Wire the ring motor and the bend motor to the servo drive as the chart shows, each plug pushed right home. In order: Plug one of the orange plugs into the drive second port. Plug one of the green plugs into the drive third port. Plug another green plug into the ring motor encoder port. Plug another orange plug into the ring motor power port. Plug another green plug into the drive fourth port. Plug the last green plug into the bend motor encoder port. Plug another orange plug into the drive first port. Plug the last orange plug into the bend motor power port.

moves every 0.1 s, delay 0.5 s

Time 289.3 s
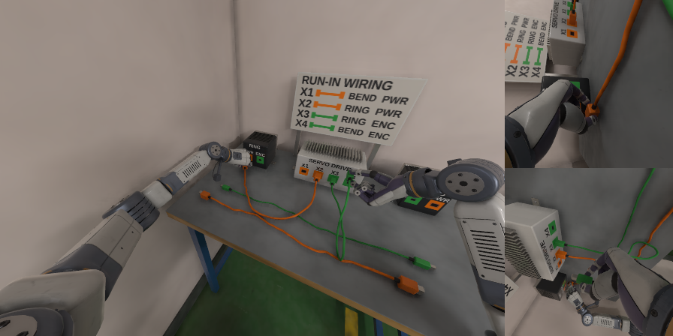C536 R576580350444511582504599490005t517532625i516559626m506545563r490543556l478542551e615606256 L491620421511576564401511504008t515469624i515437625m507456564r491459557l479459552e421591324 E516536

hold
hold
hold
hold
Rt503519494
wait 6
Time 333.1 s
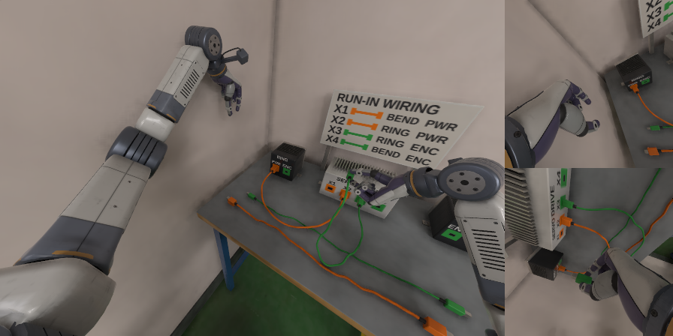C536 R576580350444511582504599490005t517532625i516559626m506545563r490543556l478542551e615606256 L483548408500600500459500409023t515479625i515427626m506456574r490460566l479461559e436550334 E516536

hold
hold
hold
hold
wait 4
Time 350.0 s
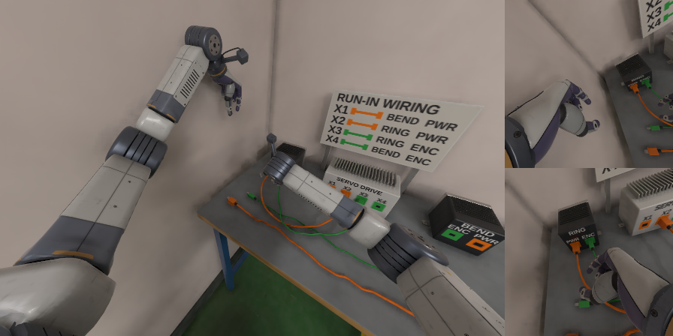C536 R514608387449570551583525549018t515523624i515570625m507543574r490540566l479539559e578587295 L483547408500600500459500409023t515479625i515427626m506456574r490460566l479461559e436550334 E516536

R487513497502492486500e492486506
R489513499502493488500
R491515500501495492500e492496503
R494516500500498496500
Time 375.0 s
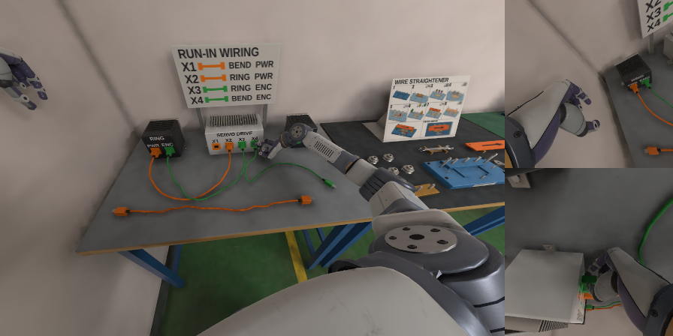C546 R506623409412509547498598478001t504537621i516561626m507546563r489543556l478542551e592594322 L369544353500600500530500405023t515479625i515427626m506456574r490460566l479461559e382547267 E474546

hold
hold
hold
hold
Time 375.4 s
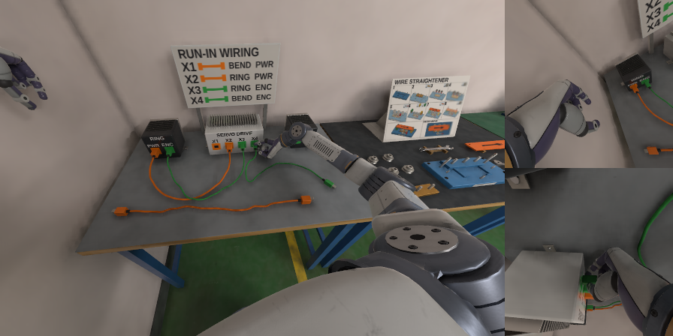C546 R506623409413510548499597477000t503538621i516561627m507546563r489543556l478542551e591594323 L369544353500600500530500405023t515479625i515427626m506456574r490460566l479461559e382547267 E474546

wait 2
R498498509
R498498506
R498498504
R498499502
R499499501
R499499500
R499500499
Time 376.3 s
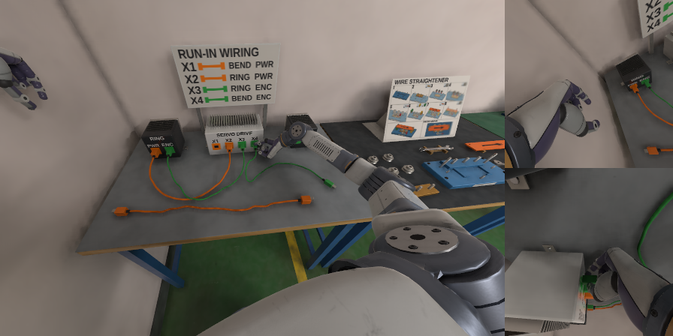C546 R506623409413510548498597476000t503538621i516561627m507546563r489543556l478542551e591594323 L369544353500600500530500405023t515479625i515427626m506456574r490460566l479461559e382547267 E474546

R499500499
R499500499t512532485
hold
hold
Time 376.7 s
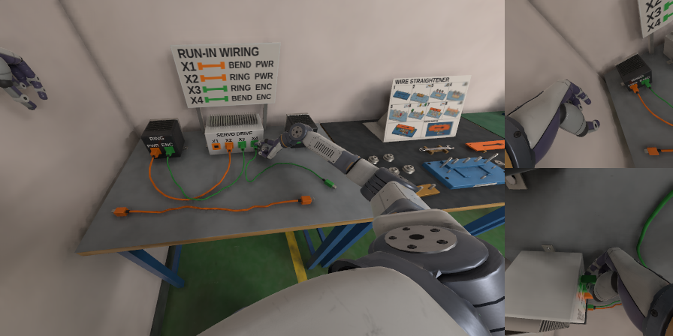C546 R506623408413510549498597477001t505538621i516561627m507546563r489543556l478542551e593594321 L369544353500600500530500405023t515479625i515427626m506456574r490460566l479461559e382546266 E474546

hold
hold
hold
Rt512534483i507460477
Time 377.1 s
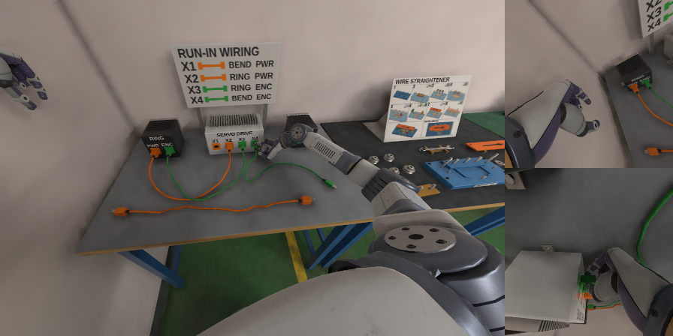C546 R506623407413509549497597477001t506537622i517561627m507546563r489543556l478542551e593594321 L369544353500600500530500405023t515479625i515427626m506456574r490460566l479461559e382546266 E474546

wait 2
R500499499
R500499498
hold
R500499497
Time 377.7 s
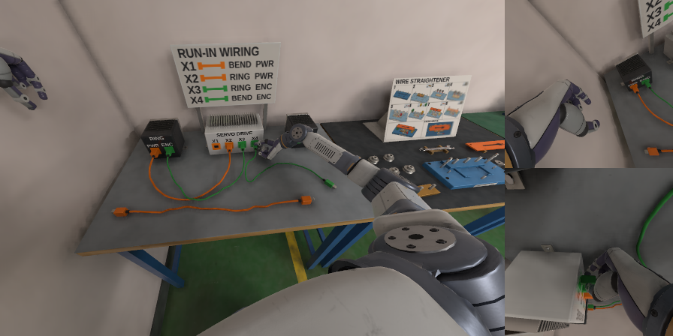C546 R506623407413509549497597477002t506536622i517560626m507546563r489543556l478542551e593594321 L369544353500600500530500405023t515479625i515427626m506456574r490460566l479461559e382546266 E474546

hold
hold
hold
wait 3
Rt510534483
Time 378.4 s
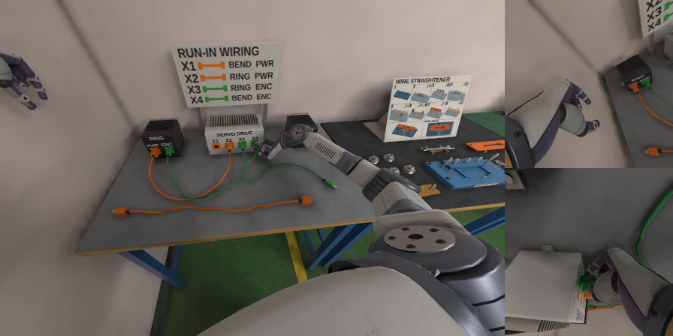C546 R506623407413509549497597477002t506536622i517560626m507546563r489543556l478542551e594593320 L369544353500600500530500405023t515479625i515427626m506456574r490460566l479461559e383546266 E474546

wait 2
R500499498t505518494i503478492
Rt501500500i500499500
R500499499t500498500i499502500
Rt499496499i497504499
Rt502490500i499509498m500499503r500499502l500499501
Rt506488501i499510498m500498507r501496504l501497503
Rt507493502i499506499m500498507r500499504l501499504
Rt505498502i499501500m499499507r500498504l501499503
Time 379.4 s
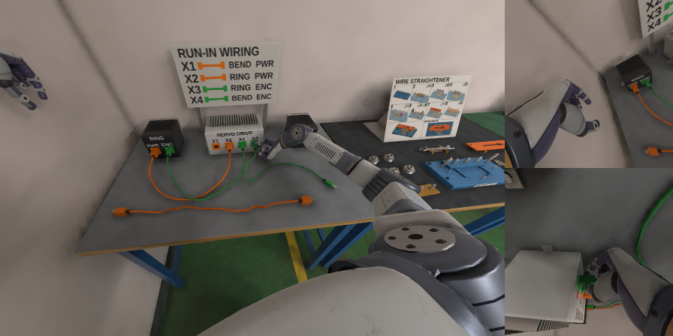C546 R506623407413509549497597477004t506535622i518562627m507546563r489543556l478542551e594593321 L369544353500600500530500405023t515479625i515427626m506456574r490460566l479461559e382546266 E474546

Rt503500501m499500505r500500506l501500505
R504500499
R510500497i500499500l500500504
R516499495t501500500m500500501r500500502
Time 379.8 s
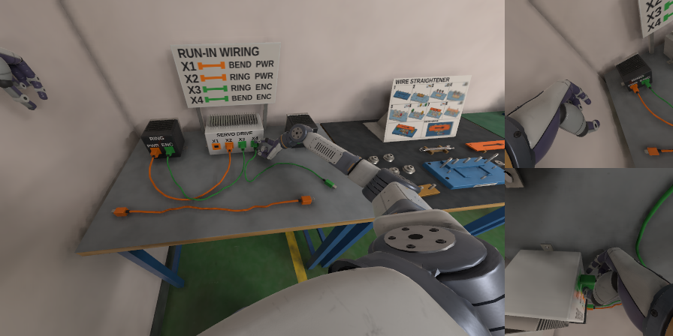C546 R506623407413509549497597478018t510524623i516571625m507544568r490541559l478540553e594593321 L369544353500600500530500405023t515479625i515427626m506456574r490460566l479461559e383546266 E474546

R519499493
R520493490
R518484486
R515476484501499499500t500499500
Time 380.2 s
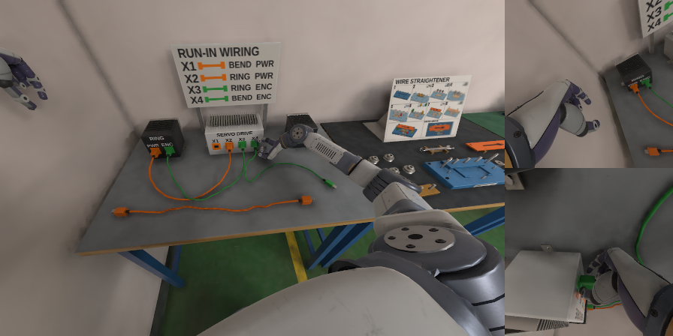C546 R507623406413509549497597478019t514524624i515571625m506543573r490541565l479539558e594593320 L369544353500600500530500405023t515479625i515427626m506456574r490460566l479461559e383546266 E474546

R512472484503498498500
R509474484505495496500
R506477486507493493500
R504480487509491492500
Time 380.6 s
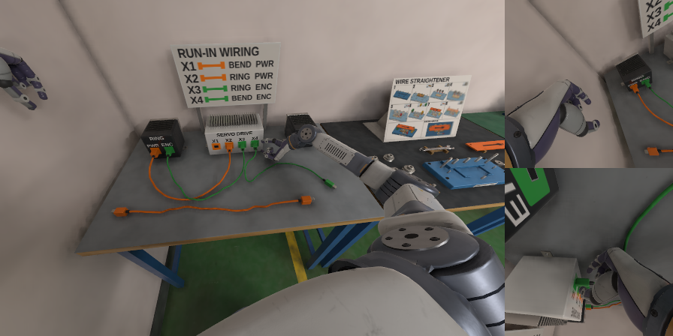C546 R514621403414509549497597478018t515524624i515571625m506543574r490540566l478539560e600591317 L369544353500600500530500405023t515479625i515427626m506456574r490460566l479461559e382546266 E474546

R503482488511491491500
R503483489511491491500
R504484488511491491500
R504485489510491491500i499500500
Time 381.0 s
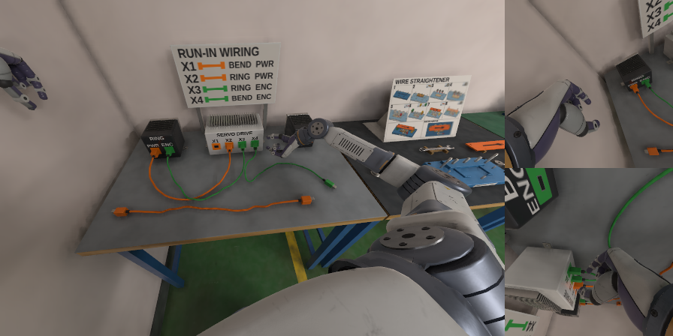C546 R519610397412510546502598483019t515523624i515571625m506543574r490540566l478539560e608583313 L369544353500600500530500405023t515479625i515427626m506456574r490460566l479461559e382546266 E474546

R503487489510491491500
R502488491510491491500
R502488491510491491500
R502488491510491492500t500499500
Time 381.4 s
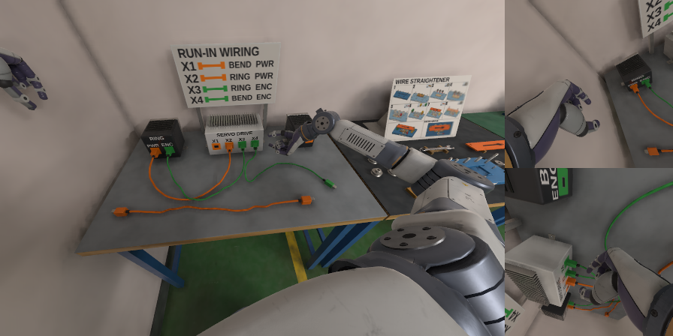C546 R520603391408516537516599498019t515523624i515571625m506543574r490540566l478539560e613577312 L369544353500600500530500405023t515479625i515427626m506456574r490460566l479461559e383546266 E474546

R502488491510491492500
R502489491511491491500
R501489492511491491500
R500489492511491491500i500501500
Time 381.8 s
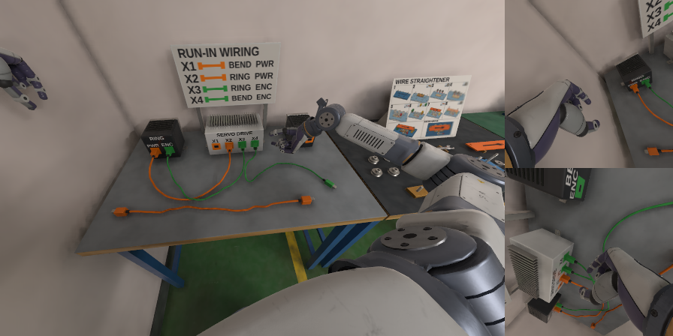C546 R521598387407523528528595515019t515523624i515571625m506543574r490540566l478539560e615572310 L369544353500600500530500405023t515479625i515427626m506456574r490460566l479461559e382546266 E474546

R500489492510491491500
R500490492510491491500
R500490492510491492500
R500490492510492492500
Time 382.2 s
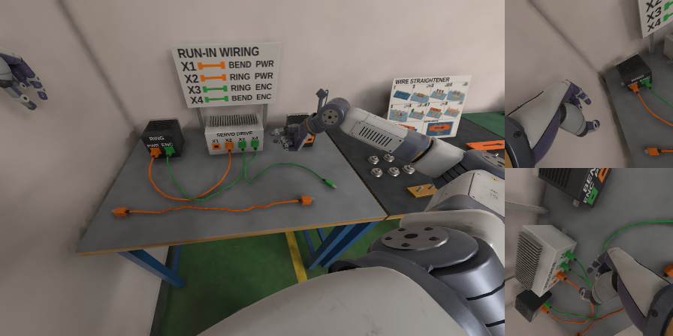C546 R522594383407531520536587533020t515522624i515571625m506543574r490540566l478539560e617568309 L369544353500600500530500405023t515479625i515427626m506456574r490460566l479461559e382546266 E474546

R499490492510491491500
R499491492511491491500
R498491492511491491500
R498491492510491491500t500499500
